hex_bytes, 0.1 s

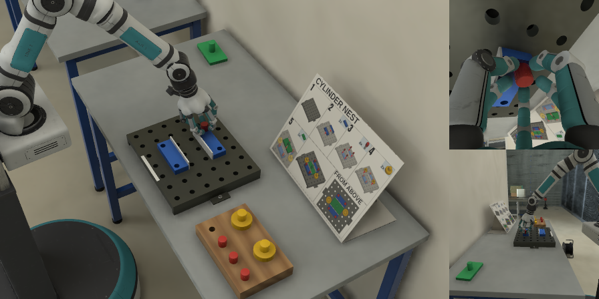R -69 1291 1382, 28 96 3, 96 -28 -5, 33, tips 0 -24 146, 23 -8 146, 15 20 146, -15 20 146, -24 -7 146. Base. Camera 1372, 0 71 70, 100 0 0

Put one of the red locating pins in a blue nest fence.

7FC81C7BA800800800C71800800800800800800800800800800800800800800800800800800
